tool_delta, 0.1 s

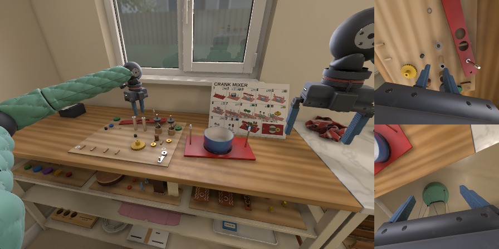R 322 196 314, 0 100 0, 93 0 -37, 110. L -260 320 739, 0 100 0, 60 0 80, 32. Base. Camera 456, 0 48 88, 100 0 0

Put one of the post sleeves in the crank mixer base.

R500500499 L538493511501501507500
